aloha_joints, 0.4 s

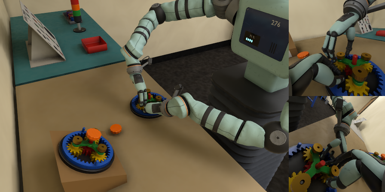R joints 54 61 -65 95 116 -56 -32, 454 -182 50, 0 -1 -100, 18 98 -1, 36, tips 13 14 104, 18 64 105, 3 63 105. L joints 41 12 -56 82 50 -43 67, 426 -148 16, -24 -64 -73, -93 36 -1, 0, tips 14 -31 104, 13 -49 105, 4 -36 63. Torso joints 332. Base. Camera 765 490 620, -35 -72 -60, -90 44 0
[0.715, 0.214, -0.979, 1.440, 0.879, -0.756, 1.177, 0.00, 0.014, -0.031, 0.104, 0.013, -0.049, 0.105, 0.004, -0.036, 0.063, 0.942, 1.057, -1.141, 1.666, 2.030, -0.979, -0.556, 0.45, 0.013, 0.014, 0.104, 0.018, 0.064, 0.105, 0.003, 0.063, 0.105, 0.332, 0.000, 0.000, 0.000]

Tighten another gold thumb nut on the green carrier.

[0.710, 0.203, -0.986, 1.414, 0.866, -0.743, 1.167, 0.07, 0.004, -0.026, 0.104, 0.011, -0.053, 0.107, 0.004, -0.036, 0.063, 1.080, 0.798, -1.144, 1.246, 2.519, -1.767, -1.208, 0.24, 0.013, 0.023, 0.104, 0.018, 0.056, 0.105, 0.003, 0.057, 0.105, 0.332, 0.000, 0.000, 0.000]
